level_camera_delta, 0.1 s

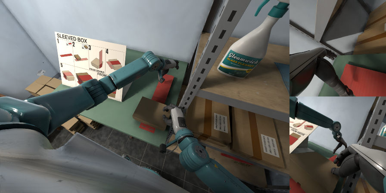R 96 490 260, -33 74 58, 20 -55 81, 14, tips 15 32 124, 21 61 125, 4 62 125. L 142 486 526, 11 95 29, -82 26 -52, 96, tips 15 18 120, 21 -112 121, 4 -112 122. Base. Head 25 54. Camera 565, 0 81 59, 100 0 0

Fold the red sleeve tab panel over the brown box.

R501506499499500500513t496487502i500500500m500500500 L505511518494473494500t500500500i500500500m500499501 B500500500
